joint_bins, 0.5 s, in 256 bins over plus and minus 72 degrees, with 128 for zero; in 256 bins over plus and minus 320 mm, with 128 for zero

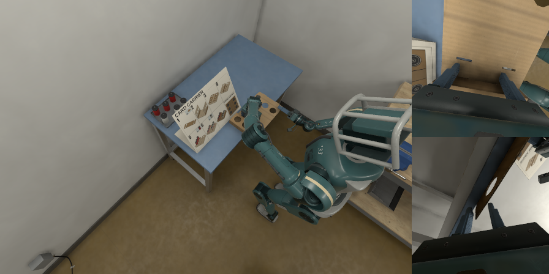R joints -11 52 -40 124 -71 -49 153, 426 -231 855, 100 6 1, -5 67 74, 34. L joints 108 2 -129 75 -56 55 -29, 505 -15 866, 1 -11 -99, -100 -7 0, 90. Torso joints 352. Base. Camera 220 614 1975, 32 -29 -90, -70 -72 -2

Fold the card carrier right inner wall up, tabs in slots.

129 128 128 130 131 128 125 15 127 128 128 127 128 128 128 209 128 128 128 128
